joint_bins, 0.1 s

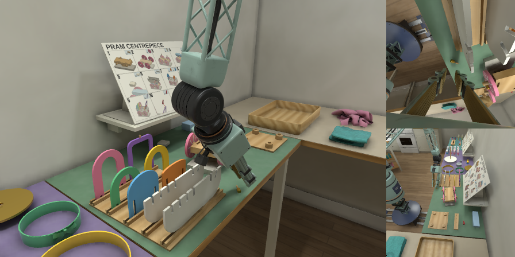R joints -27 52 119 -48 44 7, 593 87 63, -8 -62 -78, 92 -35 19, 30. Torso joints 192. Base. Camera 302 731 462, 57 -75 -34, -80 -61 0

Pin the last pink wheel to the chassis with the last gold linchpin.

120 133 133 112 136 138 44 128 128 128 128
